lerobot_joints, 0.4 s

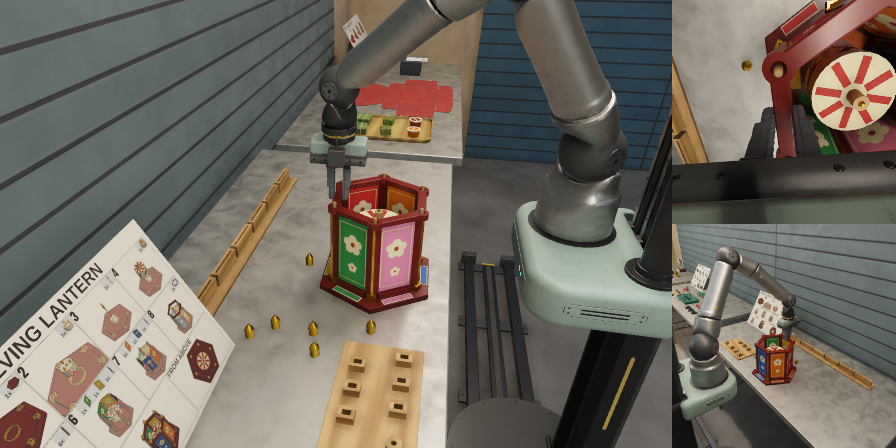R joints -36 30 -41 111 27 48 68, 512 27 1023, 0 1 -100, -100 -4 -1, 17. Torso joints 595. Base. Camera 323 952 1514, 18 -84 -52, -98 -20 0
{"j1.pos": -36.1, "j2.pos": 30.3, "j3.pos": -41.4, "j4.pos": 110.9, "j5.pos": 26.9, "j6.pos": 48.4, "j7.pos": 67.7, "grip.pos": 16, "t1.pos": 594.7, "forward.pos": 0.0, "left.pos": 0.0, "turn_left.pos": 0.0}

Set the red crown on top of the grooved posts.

{"j1.pos": -36.0, "j2.pos": 30.4, "j3.pos": -41.3, "j4.pos": 111.1, "j5.pos": 27.1, "j6.pos": 48.2, "j7.pos": 67.6, "grip.pos": 33, "t1.pos": 594.5, "forward.pos": 0.0, "left.pos": 0.0, "turn_left.pos": 0.0}
